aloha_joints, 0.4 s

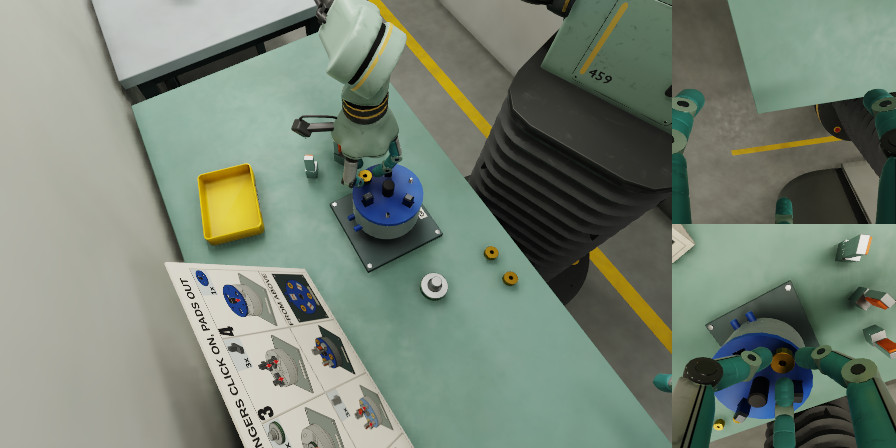R joints 109 48 -99 110 -112 110 13, 457 -235 137, 0 0 -100, -97 -23 0, 25, tips 0 -21 147, 17 10 147, -18 10 147. L joints 121 50 -105 95 -111 120 -86, 487 304 217, 0 0 -100, 0 -100 0, 142, tips 0 82 147, 71 -41 147, -71 -41 147. Torso joints 280. Base. Camera 731 3 689, -28 -34 -90, -68 73 -6
[2.108, 0.865, -1.829, 1.666, -1.931, 2.093, -1.505, 1.00, 0.000, 0.082, 0.147, 0.071, -0.041, 0.147, -0.071, -0.041, 0.147, 1.896, 0.833, -1.724, 1.925, -1.957, 1.918, 0.221, 0.17, 0.000, -0.021, 0.147, 0.017, 0.010, 0.147, -0.018, 0.010, 0.147, 0.280, 0.000, 0.000, 0.000]

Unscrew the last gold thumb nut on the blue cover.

[2.108, 0.865, -1.829, 1.666, -1.931, 2.093, -1.505, 1.00, 0.000, 0.082, 0.147, 0.071, -0.041, 0.147, -0.071, -0.041, 0.147, 1.818, 0.838, -1.614, 1.927, -2.037, 2.011, 1.242, 0.17, 0.000, -0.020, 0.147, 0.018, 0.010, 0.147, -0.018, 0.011, 0.146, 0.280, 0.000, 0.000, 0.000]
